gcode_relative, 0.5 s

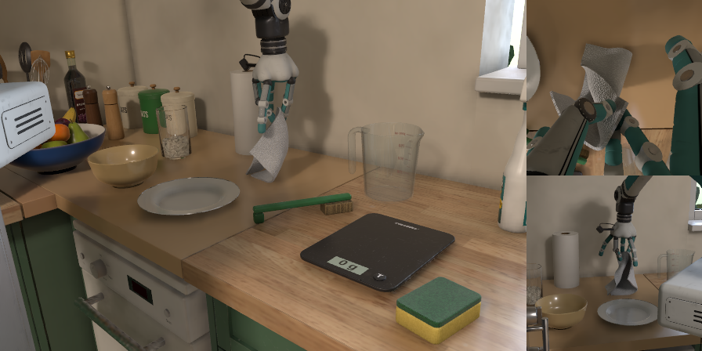R 621 -437 147, 5 -2 -100, -13 -99 2, 1, tips 0 -10 147, 89 -29 145, 5 5 150, -6 6 150, -89 -29 145. Camera -507 -408 390, 95 1 -32, -1 -100 -5

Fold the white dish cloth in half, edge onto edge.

G91 G1 X2.5 Y49.6 Z88.6 A0.7 B2.3 C9.1 S40.2
